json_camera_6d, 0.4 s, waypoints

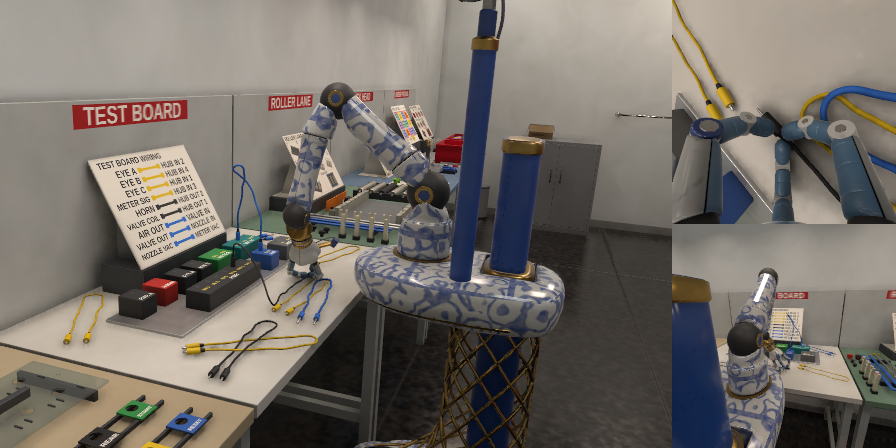R -77 155 1771, 12 71 70, -29 70 -65, 12, tips 0 -20 132, 7 2 132, -14 6 132. Base. Camera 597, 5 -97 -25
{"arm": {"position": [-0.077, 0.155, 1.771], "rotation": [0.949, 0.126, -0.290, -0.292, 0.697, -0.655], "gripper": 0.012, "thumb": [0.000, -0.020, 0.132], "index": [0.007, 0.002, 0.132], "middle": [-0.014, 0.006, 0.132]}, "base": [0.000, 0.000, 0.000]}

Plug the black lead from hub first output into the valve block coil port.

{"arm": {"position": [-0.077, 0.136, 1.769], "rotation": [0.949, 0.121, -0.292, -0.290, 0.700, -0.653], "gripper": 0.000, "thumb": [0.000, -0.014, 0.130], "index": [0.001, 0.001, 0.129], "middle": [-0.007, 0.004, 0.129]}, "base": [0.000, 0.000, 0.000]}
